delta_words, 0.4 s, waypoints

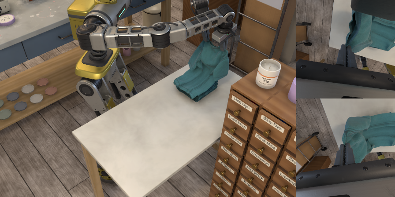R 326 895 1256, 13 97 21, -75 23 -62, 3. L 259 896 1339, 23 97 8, -75 23 -62, 3. Base. Camera 1139, -2 70 72, 100 2 0

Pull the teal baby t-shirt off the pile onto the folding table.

R right 11 up 2 away 9 tipaway 1 tipright 1 open 2 L right 9 up 2 away 8 tipaway 0 close 3
